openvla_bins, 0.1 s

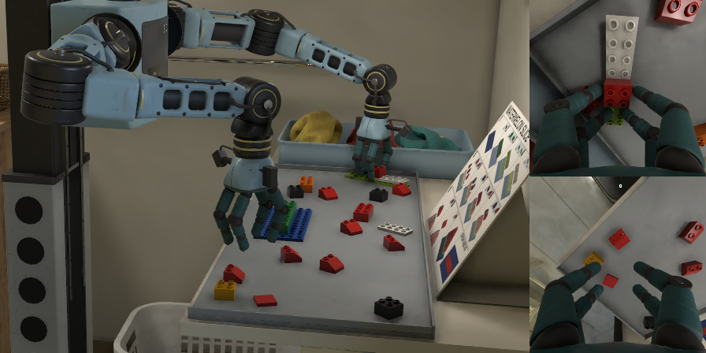R -23 95 1422, -2 96 26, 74 -16 66, 42, tips 18 -30 131, 19 29 131, -19 30 131, -19 -29 131. L 253 -15 2113, -7 95 29, -55 21 -81, 38, tips 18 27 131, 19 -28 130, -19 -14 131, -19 12 131. Base. Camera 559, 3 -97 -26

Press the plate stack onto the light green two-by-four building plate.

128 128 128 128 128 128 97 128 128 128 128 128 128 128 128 128 128 128 128 128 127 128 128 128 128 116 128 126 128 128 131 128 128 128 128 128 128 128 128 128 128
